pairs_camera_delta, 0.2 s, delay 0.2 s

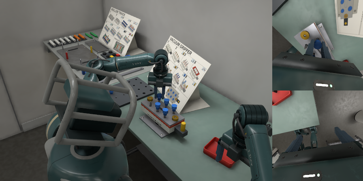R 300 242 766, 0 84 54, 57 44 -69, 110. L 114 27 1243, 1 84 55, 99 8 -14, 23. Base. Camera 821, -1 -84 -54

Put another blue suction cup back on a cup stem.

R: position x=+0 y=+0 z=+0 | L: position x=+0 y=-1 z=-1 rotation rx=-0.4 ry=+0.0 rz=+0.0 grip=+17 | base forward=+0 left=+0 turn_left=+0.0
